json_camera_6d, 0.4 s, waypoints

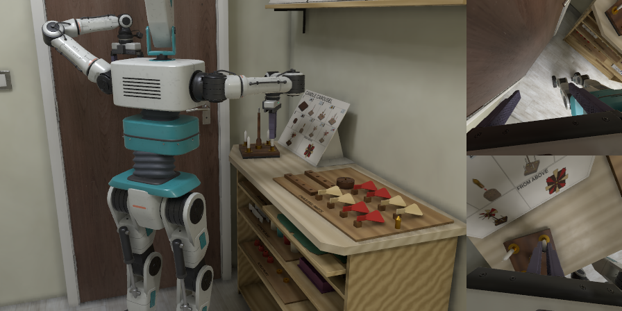R 180 -91 2179, 2 96 28, -34 27 -90, 12. L -470 -336 2151, 1 96 29, 89 12 -44, 128. Base. Camera 1492, -1 -96 -29
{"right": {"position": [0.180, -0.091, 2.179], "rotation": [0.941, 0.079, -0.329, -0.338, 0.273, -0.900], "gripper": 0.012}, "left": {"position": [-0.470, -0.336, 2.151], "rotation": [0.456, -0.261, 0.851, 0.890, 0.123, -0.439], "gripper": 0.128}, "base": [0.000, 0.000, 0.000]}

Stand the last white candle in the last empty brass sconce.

{"right": {"position": [0.179, -0.084, 2.182], "rotation": [0.941, 0.079, -0.329, -0.338, 0.274, -0.900], "gripper": 0.000}, "left": {"position": [-0.470, -0.336, 2.151], "rotation": [0.456, -0.261, 0.851, 0.890, 0.123, -0.439], "gripper": 0.128}, "base": [0.000, 0.000, 0.000]}
